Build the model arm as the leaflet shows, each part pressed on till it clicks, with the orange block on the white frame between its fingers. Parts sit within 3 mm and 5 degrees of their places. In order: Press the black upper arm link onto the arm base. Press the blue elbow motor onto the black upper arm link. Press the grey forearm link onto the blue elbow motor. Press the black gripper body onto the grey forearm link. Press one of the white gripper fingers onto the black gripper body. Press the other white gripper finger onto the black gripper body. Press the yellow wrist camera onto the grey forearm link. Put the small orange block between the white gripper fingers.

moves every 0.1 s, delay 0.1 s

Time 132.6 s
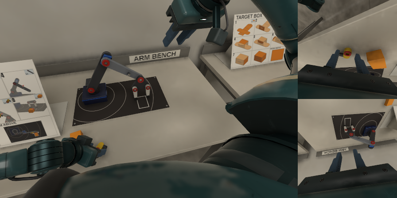C548 R514549345469583546411491455036e594545324 L448631302515588544407498537048e380553243 E468548

hold
L500499501500500500460
L500500501500500500460
L500500500500500500460
L500500499500500500462
hold
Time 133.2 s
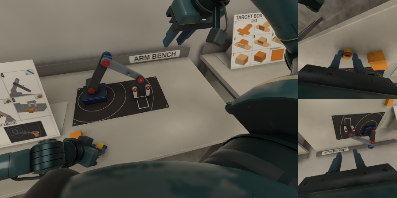C548 R514549345469583546411491455036e594545324 L448631303515588544407498537030e381554243 E468548

hold
L500499500
L500495500
L500489501
L500481501
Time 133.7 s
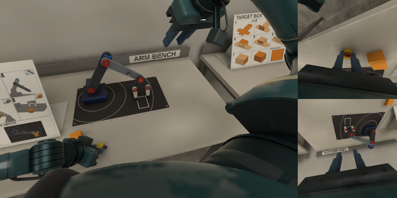C548 R514549345469583546411491455036e594545324 L448630302515588544407498537023e381553243 E468548

L500478500
L500485500
hold
hold
L500500500
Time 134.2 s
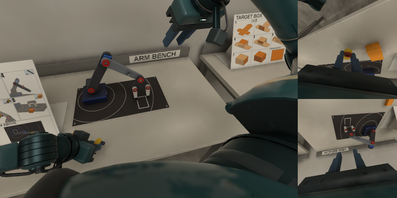C548 R514549345469583546411491455036e594545324 L448623303515588544407498536023e380548242 E468548

L500498499
L499490497501501499500
L497479497502502499500e493484491
L491469501504504497500e490477483
Re500499500 L485463507507507495500e486475473
L484462511509510493500
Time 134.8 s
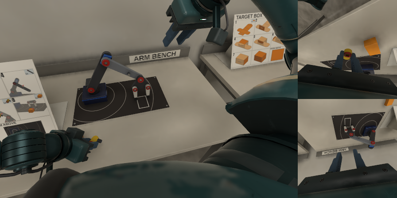C548 R514549345469583546411491455036e594545324 L446614302519587547408499539023e377542238 E468548

L487463513511512492500
L494466517512512491500
L501471520512511491500
L509478522513510491500
L516484523513510490500e502505508
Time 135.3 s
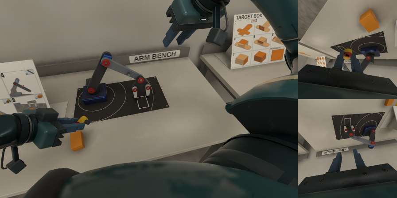C548 R514549345469583546411491455036e594545324 L441595310541572556418502557023e372534225 E468548

L520490522514510490500e503510512
L522493521514509490500e504519514
L523496520514507490500
L523497520515506490500
L523499519516504490500
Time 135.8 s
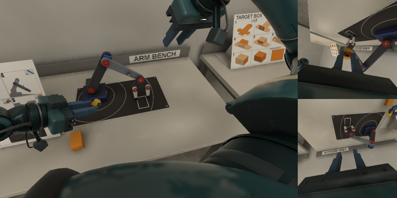C548 R514549345469583546411491455036e594545324 L452590322562547562430499571023e374543231 E468548

L523500519517501490500
L522500518518498492500
L521500518518496494500
L519500518517493496500
L517501517516491497500
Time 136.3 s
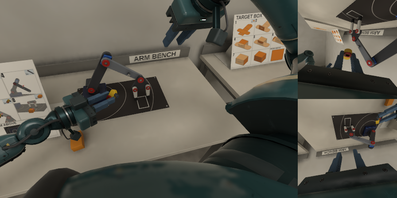C548 R514549345469583546411491455036e594545324 L465590332569516571430487571023e383573234 E468548

L515501516515489499500
L513502514514488501500
L510501513513486504500
L509501512512486504500
L508501512511486505500
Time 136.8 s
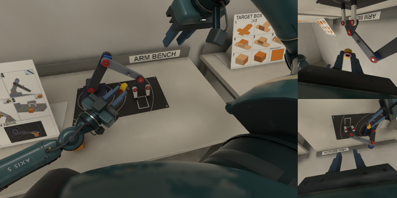C548 R514549345469583546411491455036e594545324 L473591341553494585418469549023e391578243 E468548

L507501511511486506500
L507501510511486507500
L506500509510486507500
L506500509510486507500
L505500509510486508500
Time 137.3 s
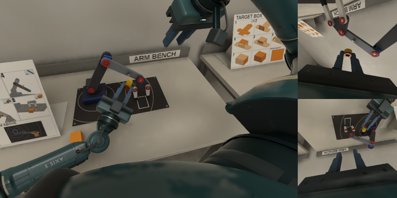C548 R514549345469583546411491455036e594545324 L477591347532480593414452519023e403586250 E468548

L505500508509486508500
L504500508508486508500
L503500508508488508500
L502499508507490508500
L500500512504493505500
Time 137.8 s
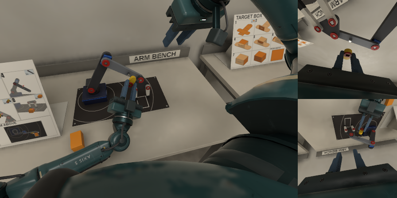C548 R514549345469583546411491455036e594545324 L480591351512467593422438488023e417592254 E468548

L498500516
L498500512e504494508
L499500504500500500500
hold
L500500500
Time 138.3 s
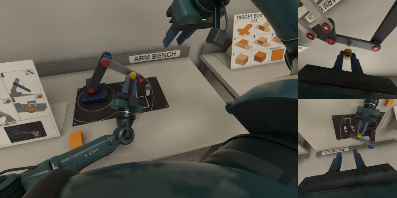C548 R514549345469583546411491455036e594545324 L479591357508463593426435481023e421590258 E468548

hold
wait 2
L499500505
L498500510499500501500
L497500511
L498500508
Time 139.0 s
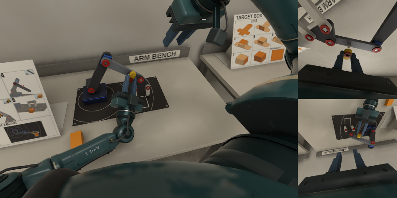C548 R514549345469583546411491455036e594545324 L479591359508464593427435481023e422590259 E468548

L498500506
L499500505
L499500504
L499500504
L499500504
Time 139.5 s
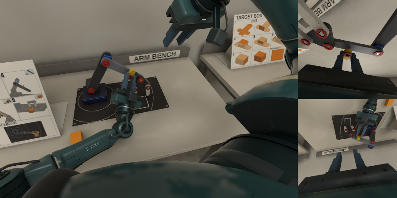C548 R514549345469583546411491455036e594545324 L478591362508464593427434481023e423589260 E468548

L499500504
hold
hold
hold
L500500501
L499500503
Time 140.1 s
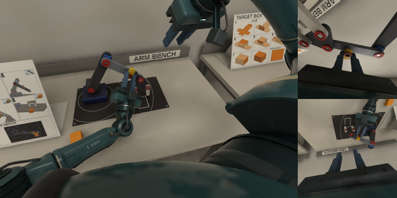C548 R514549345469583546411491455036e594545324 L477591364508464593427434481023e424588261 E468548

L499500505
L499500505
L499500505
L499500505
L498500507
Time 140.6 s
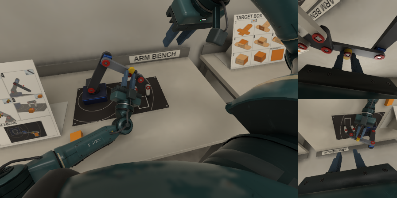C548 R514549345469583546411491455036e594545324 L477591366508464593427435481023e425588262 E468548

L498500509
L497500510
L497500512
L500501502
hold
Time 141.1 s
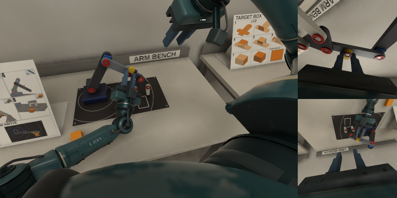C548 R514549345469583547411491455036e594545325 L477591367508463593427435481023e426587263 E468548

hold
hold
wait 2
L500500502
L500500499
L501500496
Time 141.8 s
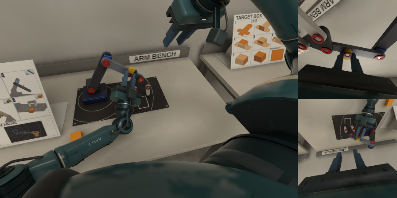C548 R514549345469583546411491455036e594545324 L477591366508464593427434481023e425588262 E468548

hold
hold
hold
L501500498500500500517
L501500499
L500500500
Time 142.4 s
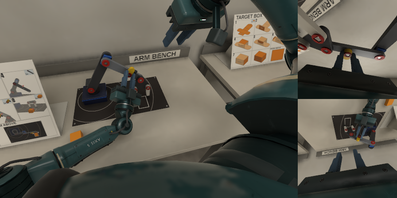C548 R514549345469583546411491455036e594545324 L477591365509464593427434482026e424588261 E468548

hold
hold
hold
R492505501501495498528 L501502486
R483510502502489497500 L500503474
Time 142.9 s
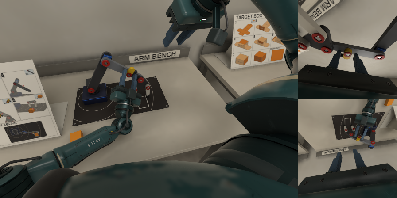C548 R514549345468583546411492454036e594545324 L477591365509464593427434481040e424588261 E468548

R476513502503485496500 L492498470496499497500
R475515502504484495500 L484490470492499494500
R474516501504483495500 L476483471489500491500e464499477
R474516500504483495500 L471479471488499489500e462494477
R475515498505483495500 L467476472487498488500e464490478
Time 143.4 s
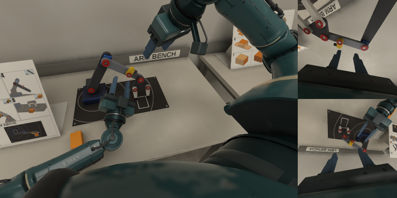C548 R501557346463583541428502431064e586550329 L470586349504476597420441489040e411591251 E468548

R475515495506483495500 L466474473486498488500
R476514493506483495500 L465473473486497488500
R477514492506483495500 L465474472486496488500
R478514491506484495500 L465474473486495488500
R479514490507484494500 L465473473486495488500
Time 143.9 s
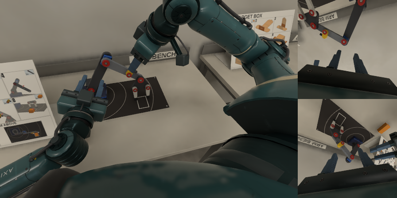C548 R488565342458583537455516412064e576555334 L451573333496502600409459497040e393583239 E468548

R479513489507484494500 L465473473487494487500
R480513488507484494500 L465474472487493487500
R481512488507484494500 L465474472487493488500
R481512488508484494500 L465473472487492489500
R482512488508484494500 L465473471487491488500
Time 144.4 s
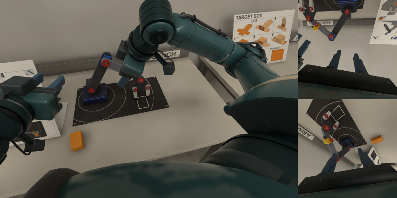C548 R477572336457583535486532406064e566559337 L433558318488528595402480493040e380569230 E468548

R483512488507484494500 L465474471487491488500
R483512488507485493500 L465473471487490489500
R483512488508485493500 L465473471487489489500
R483512488508485493500 L464473471487489489500
R484512489508485493500 L464472471488489489500
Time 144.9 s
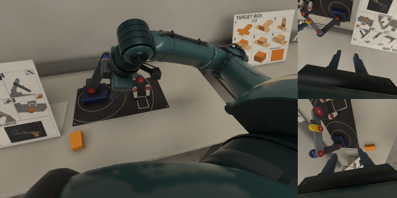C548 R467579330457583535518546413064e556561339 L414543302481553583402499478040e372553220 E468548

R485512489508485492500 L465472470488488490500
R485512488508485492500 L466473470488487491500e496473484
R485512488508485492500 L467473470488487492500e498468479
R485511489508485492500 L468474471489488492500e500466475
R486511489508486492500 L471476474490489493500e502469478
